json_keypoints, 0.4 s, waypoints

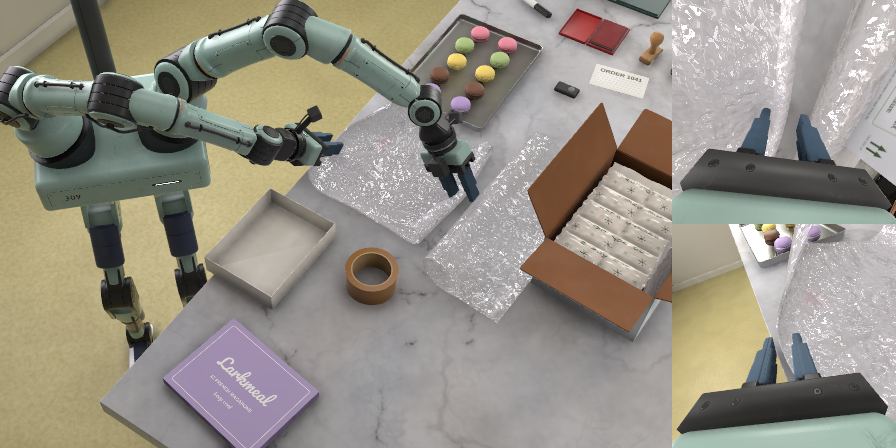R 121 462 932, -41 71 -57, 87 50 0, 25. L 322 702 941, 35 35 -87, 62 61 50, 38. Camera 1448 194 2392, -60 13 -79, 20 98 0
{"right": {"points": [170.4, 376.6, 1000.0, 101.9, 450.9, 931.7, 140.6, 473.2, 931.7]}, "left": {"points": [279.7, 660.8, 1045.0, 340.2, 720.2, 955.3, 304.1, 684.7, 926.4]}}

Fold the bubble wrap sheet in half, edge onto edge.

{"right": {"points": [170.4, 376.9, 997.8, 101.7, 450.8, 929.1, 140.5, 473.1, 929.0]}, "left": {"points": [284.6, 666.6, 1044.3, 344.2, 725.1, 953.8, 309.9, 691.4, 926.4]}}
